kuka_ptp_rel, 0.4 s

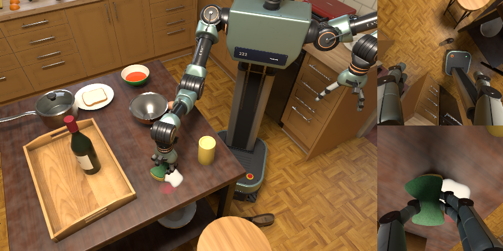R joints 52 2 53 1 -105 -81, 658 -255 31, 0 0 -100, 17 98 0, 18, tips 0 -37 145, 12 -2 146, -12 -2 146. L joints 13 121 139 -60 77 -48, 315 326 257, 0 0 -100, 0 -100 0, 126, tips 0 75 145, 12 -74 147, -12 -74 147. Torso joints 744. Camera 1201 0 974, -63 -19 -75, -29 96 0

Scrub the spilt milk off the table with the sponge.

R: PTP_REL {A1 0.13, A2 0.15, A3 -2.07, A4 0.36, A5 1.48, A6 -0.06}
R: GRIP(3.6)
L: PTP_REL {A1 -0.17, A2 0.24, A3 -0.07, A4 0.09, A5 -0.23, A6 -0.13}
